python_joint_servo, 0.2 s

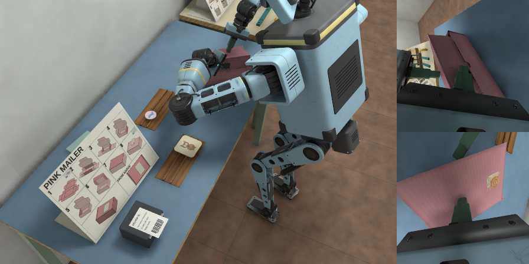R joints 135 28 -120 116 -85 38 -52, 443 -19 925, 9 45 -89, 69 62 38, 0. L joints 86 53 -74 124 -84 52 -125, 389 76 909, -6 -73 -68, 5 68 -73, 0. Torso joints 418. Base. Camera -399 1171 2041, 42 -48 -77, -75 -66 0
right.servo_j([2.352, 0.486, -2.090, 2.021, -1.485, 0.656, -0.900])
right.gripper.move(0.000)
left.servo_j([1.494, 0.926, -1.294, 2.157, -1.471, 0.900, -2.185])
left.gripper.move(0.000)
torso.move(0.418)
base.move(0.000, 0.000, 0.000)

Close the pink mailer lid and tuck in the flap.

right.servo_j([2.346, 0.481, -2.095, 2.021, -1.500, 0.650, -0.889])
left.servo_j([1.481, 0.927, -1.300, 2.156, -1.481, 0.890, -2.192])
